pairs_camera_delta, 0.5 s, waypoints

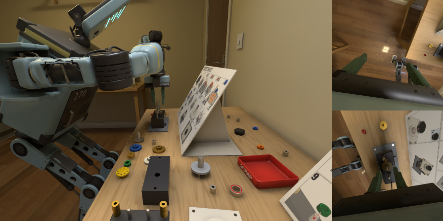R -36 -41 742, 4 95 30, 100 -2 -6, 32. L -61 -294 1087, 5 95 30, -5 31 -95, 110. Base. Camera 297, -5 -95 -30

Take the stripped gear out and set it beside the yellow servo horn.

R: position x=+0 y=+35 z=+10 rotation rx=+0.2 ry=+0.0 rz=-0.2 | L: position x=+0 y=+0 z=+0 | base forward=+0 left=+0 turn_left=+0.0
